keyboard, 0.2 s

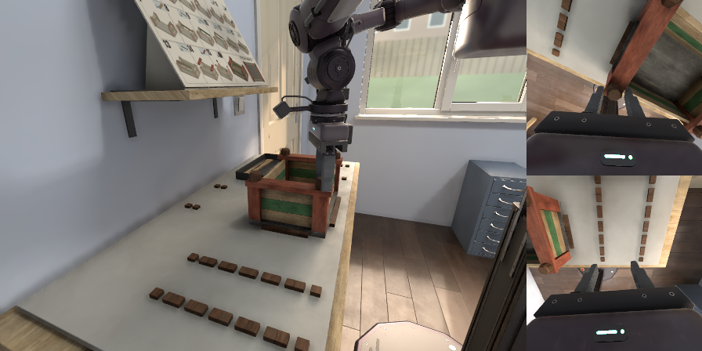R 236 125 854, 0 100 0, 29 0 96, 60. L 119 184 465, 1 100 0, -2 0 100, 38. Camera 323, -1 34 94, 100 3 0

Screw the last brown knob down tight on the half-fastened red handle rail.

L> x35
